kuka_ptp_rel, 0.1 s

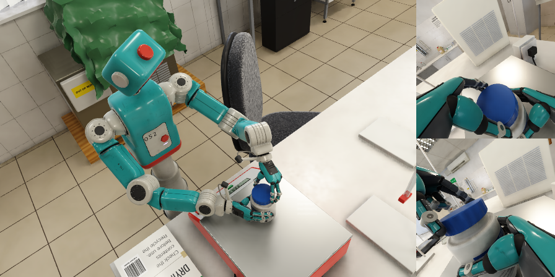R joints 54 1 -57 56 -155 6 -79, 481 115 181, 19 97 -14, 98 -20 0, 63, tips 10 -9 81, 15 77 79, 2 67 82, -8 66 81, -18 68 68. L joints 63 20 -22 76 41 -83 29, 485 120 235, 4 -38 -93, -100 -4 -3, 62, tips 9 7 81, 15 -64 83, 4 -65 84, -6 -28 37, -15 -27 33. Torso joints 415. Camera 869 -205 1001, -62 31 -72, 58 80 -16

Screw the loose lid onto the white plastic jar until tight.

R: GRIP(55.5)
L: PTP_REL {A1 0.41, A2 -1.51, A3 -1.79, A4 1.28, A5 -6.64, A6 -3.90, A7 8.88}
L: GRIP(61.5)
